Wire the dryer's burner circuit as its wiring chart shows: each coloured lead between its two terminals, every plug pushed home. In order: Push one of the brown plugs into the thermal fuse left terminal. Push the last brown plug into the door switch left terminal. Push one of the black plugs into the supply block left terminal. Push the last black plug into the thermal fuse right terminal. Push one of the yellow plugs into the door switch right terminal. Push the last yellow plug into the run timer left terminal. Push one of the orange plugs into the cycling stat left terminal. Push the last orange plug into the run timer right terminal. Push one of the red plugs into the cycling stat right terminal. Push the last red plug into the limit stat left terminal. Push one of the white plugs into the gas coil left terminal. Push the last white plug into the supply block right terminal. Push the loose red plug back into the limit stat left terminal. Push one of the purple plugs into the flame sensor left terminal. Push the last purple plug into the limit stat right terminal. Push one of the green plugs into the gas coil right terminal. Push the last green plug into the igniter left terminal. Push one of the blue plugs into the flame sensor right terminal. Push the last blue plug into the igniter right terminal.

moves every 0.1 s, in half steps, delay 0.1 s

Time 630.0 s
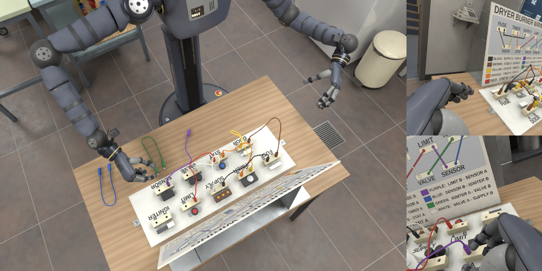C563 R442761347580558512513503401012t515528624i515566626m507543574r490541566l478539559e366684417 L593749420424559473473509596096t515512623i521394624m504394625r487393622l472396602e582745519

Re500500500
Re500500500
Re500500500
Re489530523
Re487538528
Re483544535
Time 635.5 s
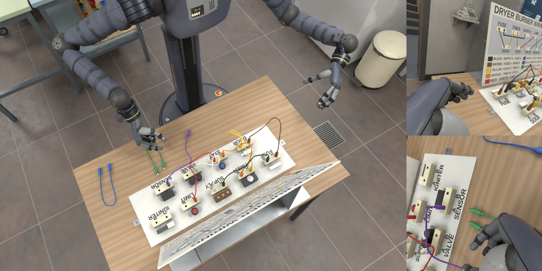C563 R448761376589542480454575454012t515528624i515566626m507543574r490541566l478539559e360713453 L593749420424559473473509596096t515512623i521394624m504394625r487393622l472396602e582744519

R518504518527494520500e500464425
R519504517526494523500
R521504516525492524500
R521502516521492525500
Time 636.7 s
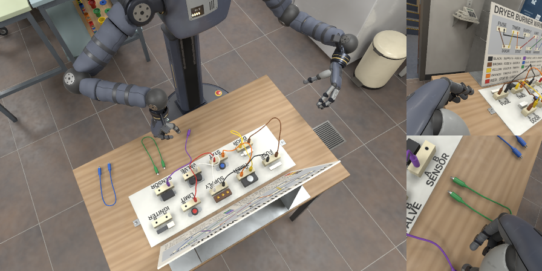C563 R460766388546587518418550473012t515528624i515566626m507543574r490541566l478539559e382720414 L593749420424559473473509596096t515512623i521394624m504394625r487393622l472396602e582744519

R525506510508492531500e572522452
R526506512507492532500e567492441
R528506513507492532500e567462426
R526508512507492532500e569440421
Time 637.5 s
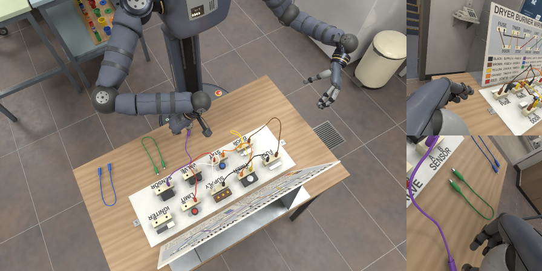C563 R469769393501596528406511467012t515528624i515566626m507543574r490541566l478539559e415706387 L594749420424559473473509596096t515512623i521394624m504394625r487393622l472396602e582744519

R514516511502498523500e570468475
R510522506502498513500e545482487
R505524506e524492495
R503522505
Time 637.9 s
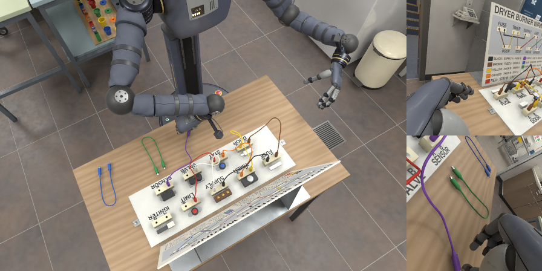C563 R471774395489595529406500465012t515528624i515566626m507543574r490541566l478539559e426701384 L593749420424559473473509596096t515512623i521394624m504394625r487393622l472396602e582744519

R502514504e506498499
R501506502
hold
hold
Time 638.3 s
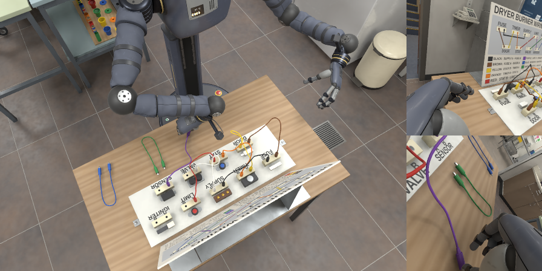C563 R471775395490595529406500465012t515528624i515566626m507543574r490541566l478539559e427701384 L594749420424559473473509596096t515512623i521394624m504394625r487393622l472396602e582744519

R500504500
R501506502e505494497
R501506502
hold
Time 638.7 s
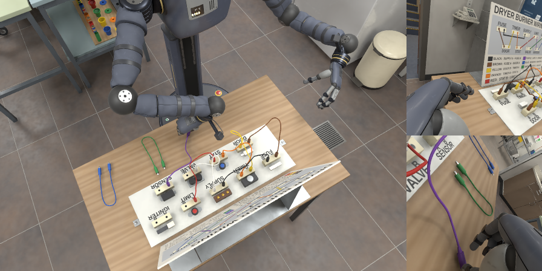C563 R471776395490595529406500465012t515528624i515566626m507543574r490541566l478539559e428700383 L593749420424559473473509596096t515512623i521394624m504394625r487393622l472396602e582744519

R500500500
hold
R500500500
R500506500e504496498
R500512500
R500514500e510492497
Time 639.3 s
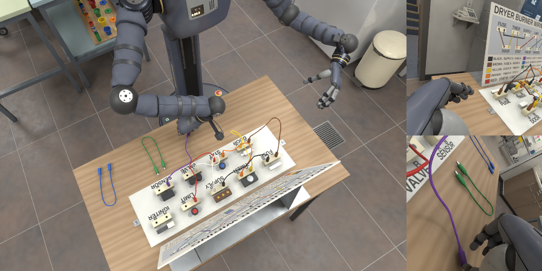C563 R471778395490595529406500465012t515528624i515566626m507543574r490541566l478539559e428700383 L593749420424559473473509596096t515512623i521394624m504394625r487393622l472396602e582744519

R500514500
R499512498
R497510499
hold
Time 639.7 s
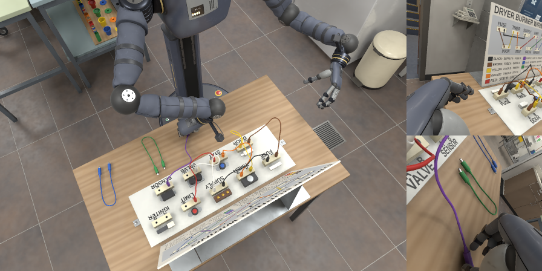C563 R471780395490595529406500465012t515528624i515566626m507543574r490541566l478539559e430700383 L594749420424559473473509596096t515512623i521394624m504394625r487393622l472396602e582744519

R500502500
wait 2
R501502502
R502504504
R503504505i499500499
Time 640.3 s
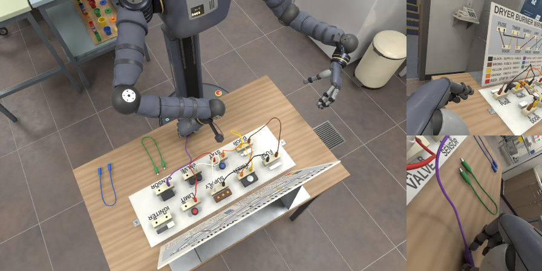C563 R471780395490595528406500465012t515528624i515566626m507543574r490541566l478539559e430700383 L593749420424559473473509596096t515512623i521394624m504394625r487393622l472396602e582744519

hold
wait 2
Rt500502500i500498500
Rt501507499i501494499m500500498r500500498l501500498
Rt501508498i501493498m500500497r500500497
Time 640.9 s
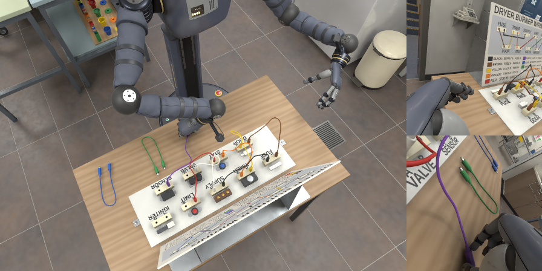C563 R471780395490595529406500465010t515529624i515565625m507544574r490541566l478539559e430700383 L593749420424559473473509596096t515512623i521394624m504394625r487393622l472396602e582744519

R498502501m500500497l501501497
Rt500503500i500498500m500500497r500500497
Rt500501500m500500497r500500497l500500498
Rt500499501i500501501m500500497l500500498
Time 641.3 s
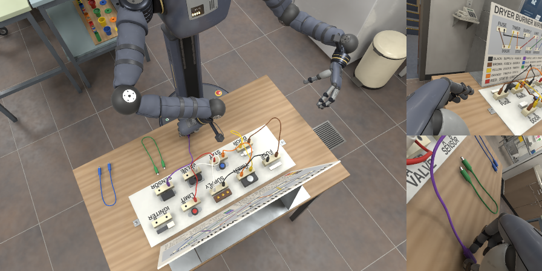C563 R471781396490595529406500465002t515535623i516560624m507544570r490541562l479540556e430700383 L593749420424559473473509596096t515512623i521394624m504394625r487393622l472396602e582744519

Rt500501500i500499500m500500497r500501498
Rt500502500l500501499
Rt500503500i500498500r499501499l500501499
Rt500503499m500501499r499501499l500501499
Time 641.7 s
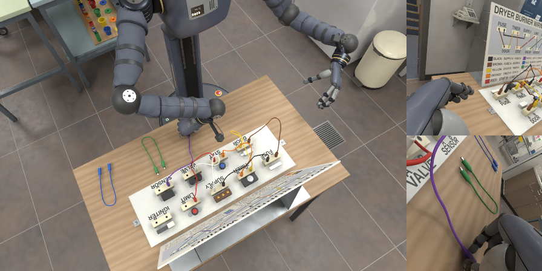C563 R471780396490595529406500465001t515535624i516560624m507544567r490541559l479541554e430700383 L594749420424559473473509596096t515512623i521394624m504394625r487393622l472396602e582744519

Ri500497499
Rt501503499i501496499m500500499r500501499l500500499
R500500500
Ri500497500
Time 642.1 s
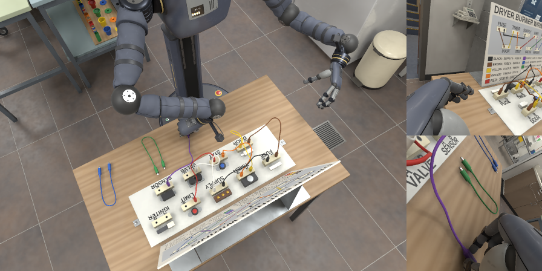C563 R471780396490595529406500465001t515535623i516559624m507544566r490542559l478541553e430700383 L593749420424559473473509596096t515512623i521394624m504394625r487393622l472396602e582744519

hold
Rt500502500i500499500r500499500
Rm499500501r500499501l501500501
Ri500498499m499500502
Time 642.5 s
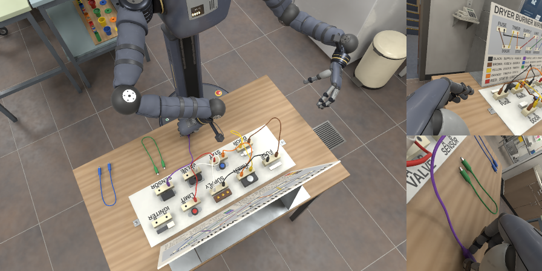C563 R471780395490595529406500465001t515535624i516559625m506544566r490542559l479541553e430700383 L593749420424559473473509596096t515512623i521394624m504394625r487393622l472396602e582744519

R500502500r500500501
hold
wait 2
R500500500
Re503492496
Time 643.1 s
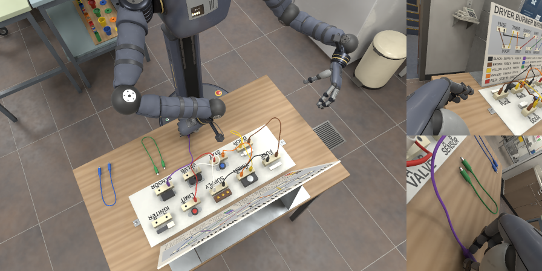C563 R471780395490595529406500465001t515535624i516559624m506544567r490542560l479541554e430700383 L593749420424559473473509596096t515512623i521394624m504394625r487393622l472396602e582744519

Rl500500501
R498498501r500500501
hold
Rm500500501
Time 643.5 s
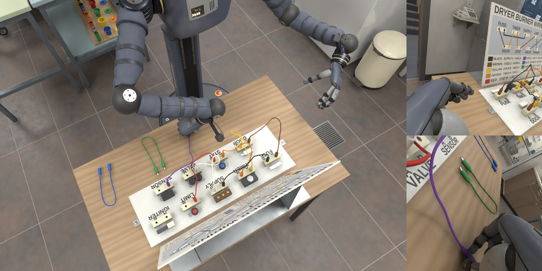C563 R471780396490595529406500465001t515535624i516559624m506544567r490542560l479541555e430699383 L594749420424559473473509596096t515512623i521394624m504394625r487393622l472396602e582744519

hold
hold
hold
hold
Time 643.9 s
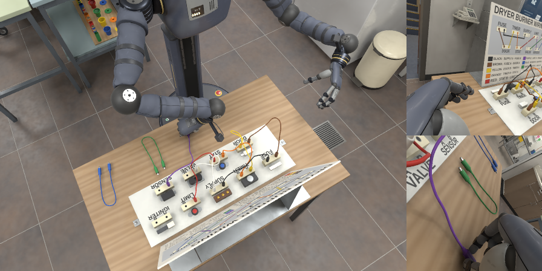C563 R471780396490595529406500465001t515535624i516559624m506544568r490542561l479541555e430699383 L594749420424559473473509596096t515512623i521394624m504394625r487393622l472396602e582744519

R500498500
R500494500
R500492500
R500494500
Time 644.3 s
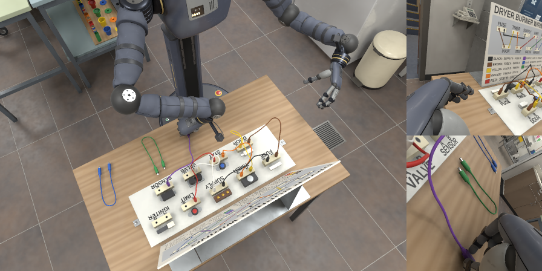C563 R471779396490595529406500465000t515537624i516558624m506544568r490542561l479541555e430699383 L593749420424559473473509596096t515512623i521394624m504394625r487393622l472396602e582744519

R500496500i500499500
hold
Rt500500501i500502501m500500506r500499506l500498505
Rt500502501i500500501
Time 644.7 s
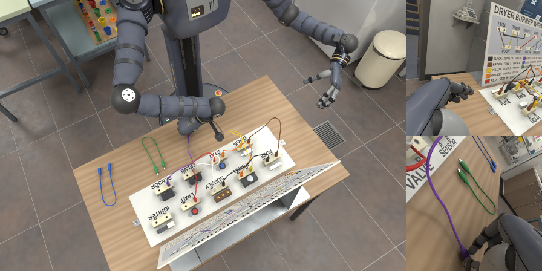C563 R471779396490595529406500465000t515537624i516558624m506544569r490541562l479540556e430698383 L593749420424559473473509596096t515512623i521394624m504394625r487393622l472396602e582744519

Ri500499501m500500505r500499504
Rt500504500i500497500
Rt499505500i500496500
Rt499495500i499504500
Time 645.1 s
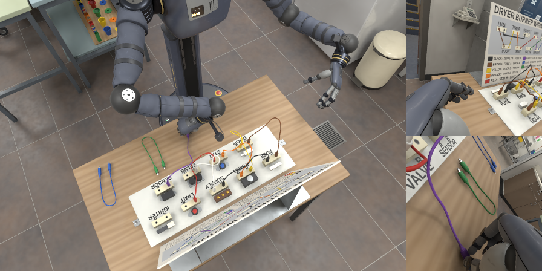C563 R471779395490595529406500465000t515540625i516557626m506544574r490540566l478539560e430698383 L593749420424559473473509596096t515512623i521394624m504394625r487393622l472396602e582744519

Rt500488500i499508500
Rt500486499i499509499
Rt500493500i499505500
Rt500499500i500501500
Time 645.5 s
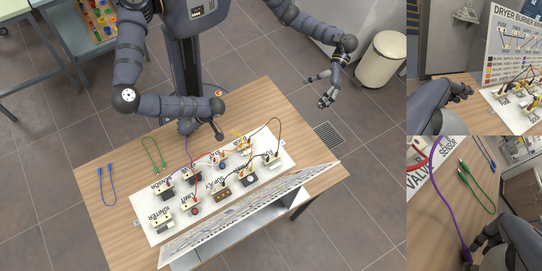C563 R471779395490595529406500465011t515528624i515565625m506544574r490540566l478539560e430698383 L593749420424559473473509596096t515512623i521394624m504394625r487393622l472396602e582744519

Rt500502500
hold
hold
hold
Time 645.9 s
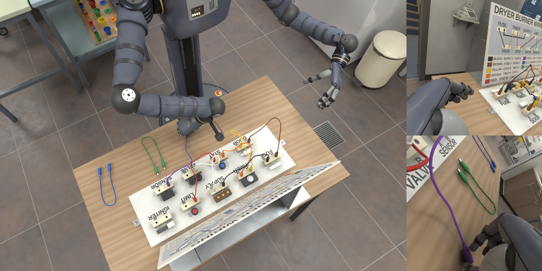C563 R471779396490595529406500465009t515530624i515564625m506544574r490540566l478539560e430698383 L593749420424559473473509596096t515512623i521394624m504394625r487393622l472396602e582744519

hold
hold
hold
hold
